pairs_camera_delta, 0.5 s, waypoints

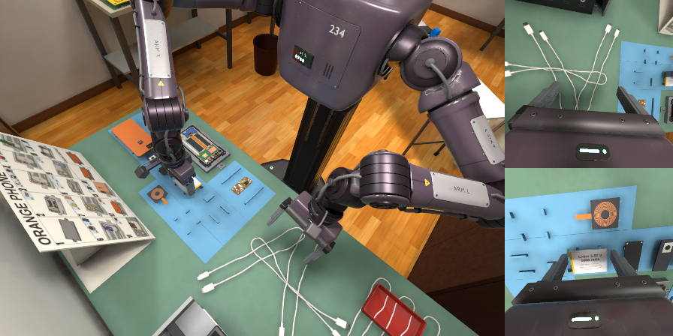R -218 44 785, -5 56 83, -74 -58 34, 82. L 89 170 607, -43 64 63, -69 -69 23, 110. Base. Camera 719, 6 -55 -83

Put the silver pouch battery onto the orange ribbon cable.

R: position x=+0 y=+4 z=+7 | L: position x=+0 y=+0 z=+0 | base forward=+0 left=+0 turn_left=+0.0
